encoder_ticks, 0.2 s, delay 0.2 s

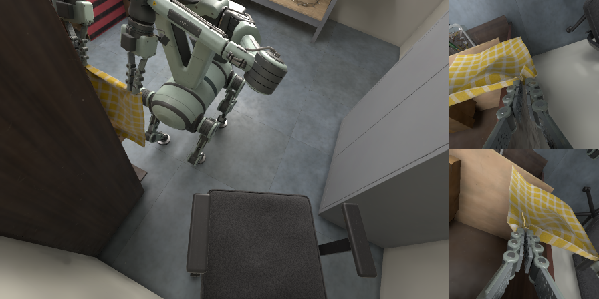R joints 112 59 -79 131 -85 89 -124, 458 -157 851, 44 13 -89, -30 95 -1, 2. L joints 110 33 -78 122 93 -97 83, 460 40 850, 39 -5 -92, 12 99 -1, 7. Torso joints 141. Camera 821 443 1373, -50 -11 -86, -44 89 14
3325,2721,1145,3542,1085,3064,643,2,3305,2418,1158,3430,3110,944,2991,7,141

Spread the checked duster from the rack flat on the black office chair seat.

3324,2684,1144,3537,1078,3059,671,0,3300,2455,1163,3432,3128,941,2942,7,141
